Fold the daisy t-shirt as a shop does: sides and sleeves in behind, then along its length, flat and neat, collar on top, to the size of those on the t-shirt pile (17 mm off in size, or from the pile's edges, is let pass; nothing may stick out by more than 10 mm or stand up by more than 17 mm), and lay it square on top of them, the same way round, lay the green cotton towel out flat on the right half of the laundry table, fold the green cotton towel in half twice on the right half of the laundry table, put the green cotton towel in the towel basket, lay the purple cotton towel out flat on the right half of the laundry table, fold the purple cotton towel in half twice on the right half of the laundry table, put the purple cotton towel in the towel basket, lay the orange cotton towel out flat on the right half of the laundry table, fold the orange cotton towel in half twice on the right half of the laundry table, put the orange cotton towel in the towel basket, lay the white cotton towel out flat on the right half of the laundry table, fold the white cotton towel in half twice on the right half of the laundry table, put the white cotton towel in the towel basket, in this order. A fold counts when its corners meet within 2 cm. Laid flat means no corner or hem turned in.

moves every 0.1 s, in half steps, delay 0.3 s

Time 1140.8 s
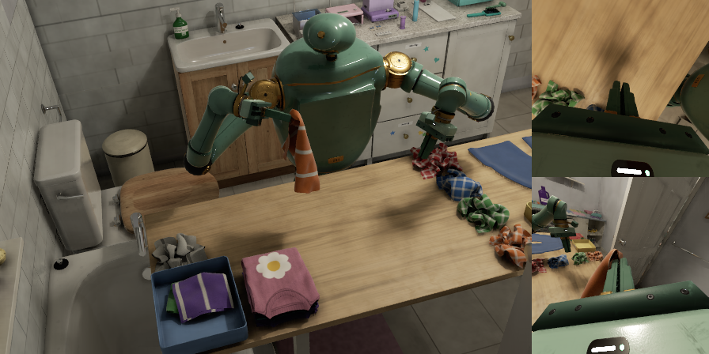C537 R501701577590509457466451420002e424761616 L603758599465592483445495583005e662749652

R528496482528520496500e483438490 L474484489492494508500
R526498480528520496500e490438486 L474484489490492509500
R526498480528522494500 L474484489490492509500
R528498480528522494500 L474484489490492509500
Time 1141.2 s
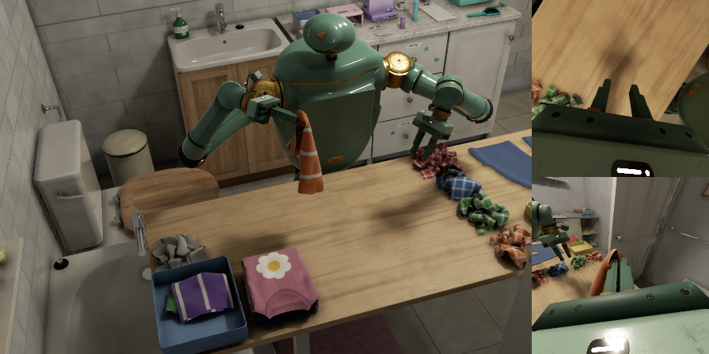C537 R506700574584515448455465418002e420752616 L598755597462590477442497581034e661749650

R528496480530522496500 L475484491490494507500
R526494482530522496500 L475484492490494507500
R524492483528522496500 L476486490492492508500
R524492483528522496500 L474488489492492508500e484516486
